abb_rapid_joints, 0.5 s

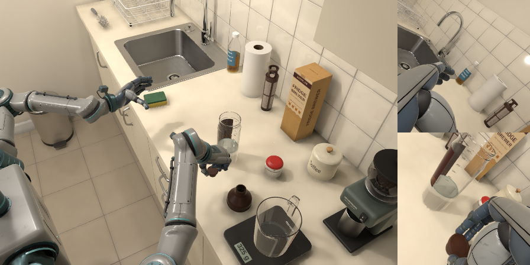R joints 111 42 83 94 -78 -88 80, 622 -122 105, -1 0 -100, 100 0 -1, 30, tips 15 21 122, 24 66 123, 6 66 123, -8 28 65, -17 31 57. L joints 112 79 77 131 3 64 -32, 599 220 213, 81 -56 -15, -57 -82 0, 93, tips 15 34 107, 21 -127 102, 4 -128 106, -12 -128 103, -31 -122 80. Torso joints 730. Camera 216 -614 916, 41 58 -71, 81 -58 0
T_ROB_R: MoveAbsJ [111.2,42.2,82.9,93.9,-77.5,-87.7,79.9], vmax, fine, tool0;
T_ROB_R: g_MoveTo 29.7;
T_ROB_R: Set_thumb [15.4,21.0,122.0];
T_ROB_R: Set_index [23.6,65.8,122.8];
T_ROB_R: Set_middle [5.8,65.6,122.9];
T_ROB_R: Set_ring [-7.6,28.2,64.7];
T_ROB_R: Set_little [-17.1,30.6,56.9];
T_ROB_L: MoveAbsJ [112.0,79.1,77.2,130.7,2.6,64.4,-32.4], vmax, fine, tool0;
T_ROB_L: g_MoveTo 93.1;
T_ROB_L: Set_thumb [14.5,34.1,107.2];
T_ROB_L: Set_index [21.2,-126.8,102.4];
T_ROB_L: Set_middle [3.8,-128.3,106.3];
T_ROB_L: Set_ring [-12.5,-128.4,102.9];
T_ROB_L: Set_little [-30.9,-121.5,80.2];
Set_torso [729.8];

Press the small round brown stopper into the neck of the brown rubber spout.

T_ROB_R: MoveAbsJ [110.5,46.7,83.8,86.5,-75.8,-85.2,66.8], vmax, fine, tool0;
T_ROB_R: g_MoveTo 14.8;
T_ROB_R: Set_thumb [17.3,41.1,116.7];
T_ROB_R: Set_index [22.1,55.5,120.3];
T_ROB_R: Set_middle [5.3,55.8,119.8];
T_ROB_R: Set_ring [-8.6,29.2,62.7];
T_ROB_R: Set_little [-16.7,30.6,57.3];
T_ROB_L: MoveAbsJ [112.0,79.1,77.2,130.7,2.5,64.5,-32.4], vmax, fine, tool0;
T_ROB_L: Set_thumb [14.6,34.3,107.1];
T_ROB_L: Set_index [21.2,-126.2,102.7];
T_ROB_L: Set_little [-30.5,-121.3,79.8];
